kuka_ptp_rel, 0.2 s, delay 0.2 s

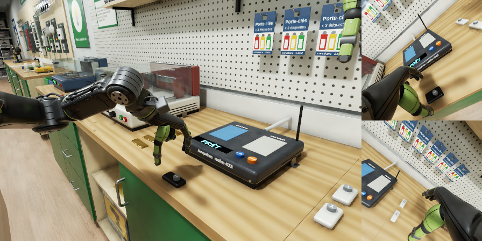R joints 128 29 -106 80 -86 75 -129, 575 -133 1224, 0 0 -100, 100 0 0, 96, tips 15 -12 123, 21 106 124, 4 106 125, -13 107 122, -28 104 102. L joints 54 51 -53 129 43 -95 63, 447 193 968, 0 0 -100, -100 -4 0, 80, tips 15 1 124, 24 -91 125, 6 -95 125, -10 -40 66, -22 -39 60. Torso joints 428. Camera 134 -243 1255, 58 74 -34, 77 -63 -4

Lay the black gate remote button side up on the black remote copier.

L: PTP_REL {A1 -1.42, A2 0.03, A3 -0.72, A4 -0.27, A5 -1.67, A6 1.28, A7 0.22}
L: GRIP(56.7)
L: SET_thumb({thumb_x 0.1, thumb_y 1.3, thumb_z 0.1})
L: SET_index({index_x 0.0, index_y 4.8, index_z 0.0})
